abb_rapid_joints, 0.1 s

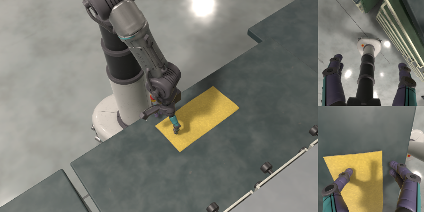R joints 128 49 -16 96 -36 -23 -152, 248 -410 901, -1 1 -100, -73 68 2, 57, tips 0 -35 96, 8 34 97, -8 34 97. L joints 122 10 71 103 119 72 -6, 276 -9 1087, 0 0 -100, 0 -100 0, 83, tips 0 50 96, 8 -49 97, -8 -49 97. Torso joints 414. Camera 372 -890 1692, -16 55 -82, 98 17 -8
T_ROB_R: MoveAbsJ [128.0,49.0,-16.1,96.4,-36.2,-23.2,-152.4], vmax, fine, tool0;
T_ROB_R: g_MoveTo 57.4;
T_ROB_R: Set_thumb [0.0,-34.6,96.0];
T_ROB_R: Set_index [7.6,34.2,96.7];
T_ROB_R: Set_middle [-7.6,34.0,96.9];
T_ROB_L: MoveAbsJ [121.8,9.9,70.7,103.5,118.9,71.9,-6.5], vmax, fine, tool0;
T_ROB_L: g_MoveTo 83.2;
T_ROB_L: Set_thumb [0.0,50.0,96.0];
T_ROB_L: Set_index [7.6,-49.3,96.7];
T_ROB_L: Set_middle [-7.6,-49.3,96.7];
Set_torso [414.2];

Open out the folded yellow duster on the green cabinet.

T_ROB_R: MoveAbsJ [126.8,49.2,-15.4,95.8,-36.2,-22.9,-152.4], vmax, fine, tool0;
T_ROB_R: g_MoveTo 57.6;
T_ROB_R: Set_index [7.6,34.0,97.3];
T_ROB_R: Set_middle [-7.6,33.9,97.3];
